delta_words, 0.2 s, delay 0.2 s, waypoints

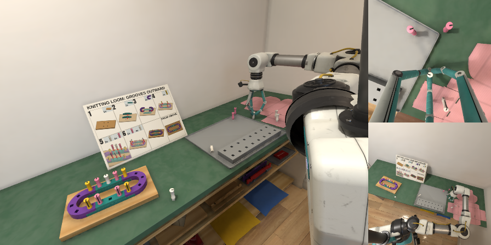R 361 431 913, 0 100 0, 86 0 51, 7, tips 0 -9 198, 9 5 199, -9 5 199. Base. Camera 1271, -5 44 90, 99 11 0

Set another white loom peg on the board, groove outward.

R left 16 up 47 near 13 tipaway 0 close 7t500508497i489493496m512494495 B500500500
